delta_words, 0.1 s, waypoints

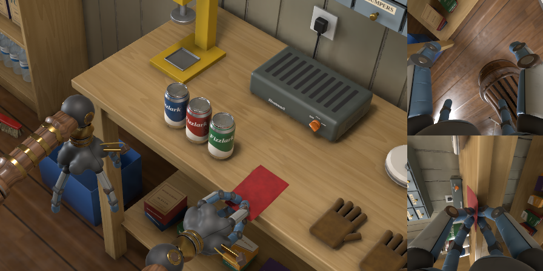R 137 1311 1022, 61 26 75, -66 68 30, 10, tips 0 -15 179, 15 1 180, 1 15 179, -15 0 179. L -264 1454 1198, 0 100 0, 74 0 -68, 195, tips 0 110 179, 110 0 179, 0 -110 179, -110 0 179. Camera 2199, 3 72 69, 100 -4 0

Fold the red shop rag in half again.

R up 4 tipnear 5 tipleft 3 close 3t500502499i496499498m499498499r500500500 L right 1 tipaway 0
